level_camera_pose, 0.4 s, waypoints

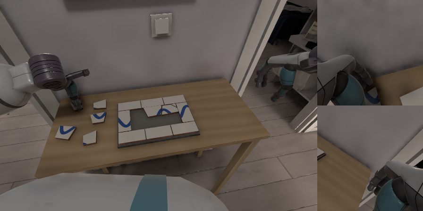R 385 378 446, 0 100 1, -17 -1 98, 56, tips 21 20 153, 30 96 155, 6 96 155. L -371 492 520, 0 100 0, 51 0 -86, 62, tips 21 -17 153, 30 -99 155, 6 -99 154. Camera 525, -1 71 70, 100 1 0
R596594362500600501483499598056t500500500i500500500m500500500 L407623380500600500551500414062t500500500i500500500m500500500

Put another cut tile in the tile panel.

L407626380500600500551500414062i500501500
